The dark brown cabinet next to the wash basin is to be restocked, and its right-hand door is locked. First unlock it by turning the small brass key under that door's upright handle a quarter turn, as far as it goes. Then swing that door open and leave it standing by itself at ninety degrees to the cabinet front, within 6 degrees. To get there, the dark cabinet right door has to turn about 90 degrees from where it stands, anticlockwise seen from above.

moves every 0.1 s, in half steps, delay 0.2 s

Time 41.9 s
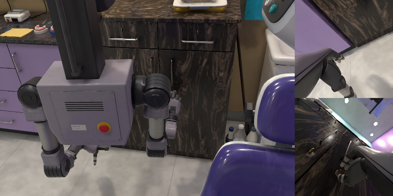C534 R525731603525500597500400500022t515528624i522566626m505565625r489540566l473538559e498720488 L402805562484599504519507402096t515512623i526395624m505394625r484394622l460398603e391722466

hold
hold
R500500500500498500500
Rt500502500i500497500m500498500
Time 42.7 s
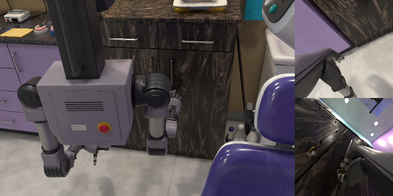C534 R525731604524500597500400500016t515532623i522563625m505563625r489540566l473538559e498720489 L402805562485599504519507402096t515512623i526395624m505394625r484394622l460398603e391722466

Rt500499502i500498501r500500501l500500501
Rt500502501i500495500m500495500
Rt500504500i499494500m500495500
Rt500505500i499494500m500495500
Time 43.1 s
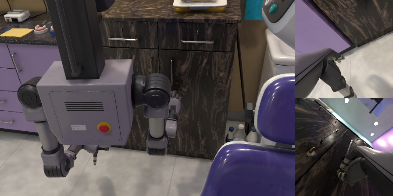C534 R525731604524500597500400500010t515534624i522560626m505558625r489540566l473538560e498720489 L402805562484599504519507402096t515512623i526395624m505394625r484394622l460398603e391722466

Rt500505500i499494500m500499500
Rt500505500i500499500
Ri500497499m500498499
Rt501510496i499492497m500493497r500500498l500500498
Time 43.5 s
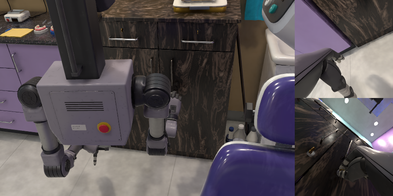C534 R525731604524500597500400500001t515540625i521555626m505556626r489540566l473538560e498720489 L402805562484599504519507402096t515512623i526395624m505394625r484394622l460398603e391722466

Rt502520491i499486494m500488494r500500497
Rt503526487i499483492m500485492l500500497
Rr500500497
R499500498500500503500t504525488i499483493r500500497l500500498
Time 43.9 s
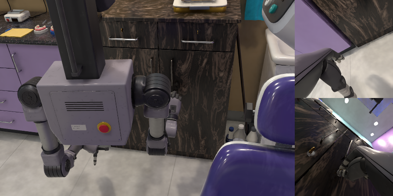C534 R525731604524500597500400500000t515542624i521554625m505554625r489540563l473538557e498720489 L402805562485599504519507402096t515512623i526395624m505394625r484394622l460398603e391722466

R499500498502500509500l500500498
R499500498503500515500r500500497l500500498
R500500500503500518500
R500502500503500518500i499484493r500501497l500501498
R499502498505500516500
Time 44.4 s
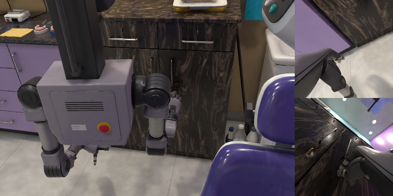C534 R525731604524500597507400498000t514542624i521553626m505554625r489540560l473538555e497720489 L402805562484599504519507402096t515512623i526395624m505394625r484394622l460398603e391722466

R499502498505500516500
R499502498502500516500r500501498l500501498
R499502498501500512500
hold
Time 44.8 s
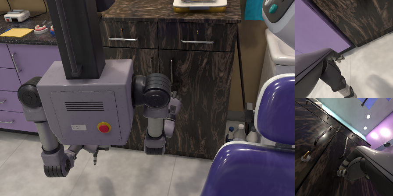C534 R525731604524500597519402495000t514542624i521553626m505554625r488541558l473539553e495719489 L402805562485599504519507402096t515512623i526395624m505394625r484394622l460398603e391722466

hold
R499502498503500510500
R499502498505500521500
R499502498505500526500
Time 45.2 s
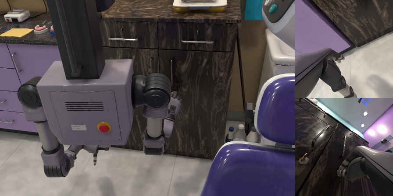C534 R525731604524500597523403494000t515542624i521553626m505554625r488542556l472539552e494719489 L402805562485599504519507402096t515512623i526395624m505394625r484394622l460398603e391722466

R499502498505500526500t505525488r500501500l500501499
R499502498506500528500
R499502498506502528500
R499502498507502530500
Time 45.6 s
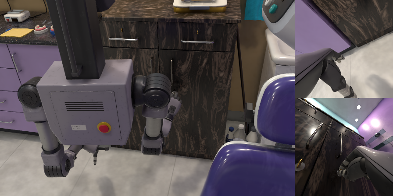C534 R525731604524500597541409490000t515542624i521553626m505554625r488542556l472540551e491719489 L402805562485599504519507402096t515512623i526395624m505394625r484394622l460398603e391722466

R499502498506500528500
R499502498506500528500
R499502498506500528500
R499502498507500530500
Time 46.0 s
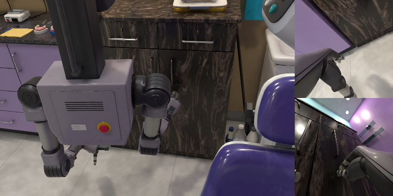C534 R525731604524500597556419486000t515542624i521553626m505554625r488543556l472540551e489719489 L402805562484599504519507402096t515512623i526395624m505394625r484394622l460398603e391722466

R499502498506500528500
R499502498506500528500
R497502500507500527500
R497502500505500521500
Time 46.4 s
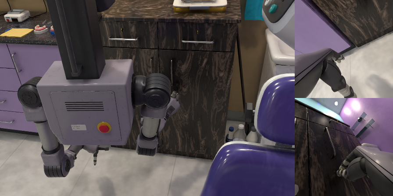C534 R525731604524500597573434482000t515542624i521553626m505554625r488543556l472540551e486719488 L402805562485599504519507402096t515512623i526395624m505394625r484394622l460398603e391722466

hold
hold
hold
R499504498500496507500
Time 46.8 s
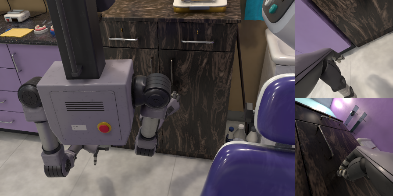C534 R525731604525500597580444479000t515542624i521553626m505554625r488543556l472540551e485719488 L403805562485599504519507402096t515512623i526395624m505394625r484394622l460398603e391722466

R499504498502494516500
R499504498503494520500
R499504498504494522500
R499504498505492526500
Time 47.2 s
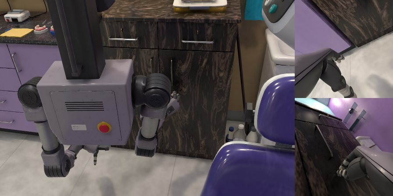C534 R525731604522500598585451481000t515542624i521553626m505554625r488543556l472540551e485719486 L403805562485599504519507402096t515512623i526395624m505394625r484394622l460398603e391722466

R499504498504492529500
R499504498503496528500
R497504500503498528500
R497504500504498529500
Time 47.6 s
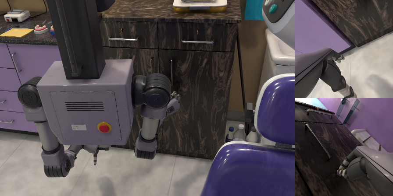C534 R525731604518500598593468483000t515542624i521553626m505554625r488543556l472540551e485720483 L403805562485599504519507402096t515512623i526395624m505394625r484394622l460398603e391722466

R497504500504498529500
R497504500504500529500
R497504500505500526500
R497506500503500525500
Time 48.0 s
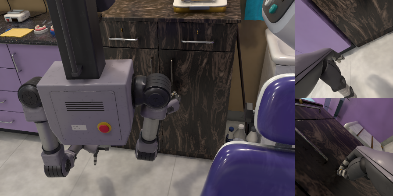C534 R525731604517500599598486483000t515542624i521553626m505554625r488543556l472540551e486720482 L403805562485599504519507402096t515512623i526395624m505394625r484394622l460398603e391722466

R497506500503498520500
R497506500502498516500
R496506501501498514500
R496506501500500510500
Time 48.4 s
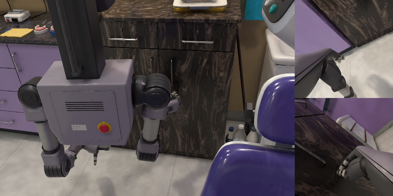C534 R525731604517500599598505483000t515542624i521553626m505554625r488543556l472540551e488720481 L403805562485599504519507402096t515512623i526395624m505394625r484394622l460398603e391722466

hold
hold
hold
Rt502520491i499488495m500489494
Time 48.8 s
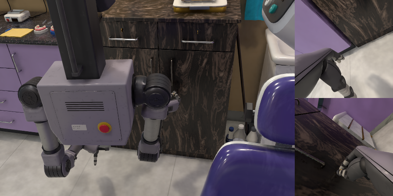C534 R525731604517500598598510483000t515541624i521553626m505554625r488543556l472540551e488720481 L403805562485599504519507402096t515512623i526395624m505394625r484394622l460398603e391722466

Rt501507498i500496499m500496499
Rt500499500i500501500m500501500
hold
R496504501i500500499m500500499
Rt500499500i500500499m500500499
Rt500497500i500502499m500501499
Rt500493500i501507499m500505499r500499503l500499502
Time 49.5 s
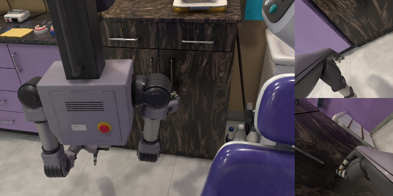C534 R525731604517500599598510483001t515540624i521556626m505557626r488543556l472540551e488721481 L403805562485599504519507402096t515512623i526395624m505394625r484394622l460398603e391722466

Rt500490500i501511499m500510499r500499505l501498505
Rt500490500i501510500m500511500r500499505l501497506
Ri501505500m500505500r500499505l500498506
Rr500499505
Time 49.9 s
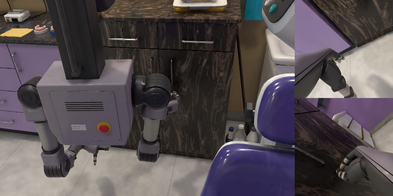C534 R525731604517500599598511483016t515533624i522564625m505564625r488542559l473539554e488720481 L402805562484599504519507402096t515512623i526395624m505394625r484394622l460398603e391722466

Rt500497500i500501500m500499500r500499504
R499500496m500501500r500499503l500500501
R498500491t500497500i500502500
R495500484t500497500i500503500m500503500
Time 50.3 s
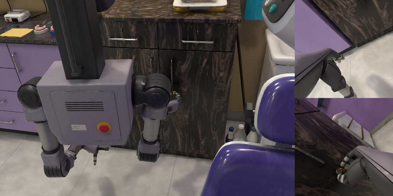C534 R525731604517500599598511483025t515527624i522567625m505567625r489541565l473537559e488721480 L402805562485599504519507402096t515512623i526395624m505394625r484394622l460398603e391722466

R495500479
R494500475
R494500475
R495500476493496498500
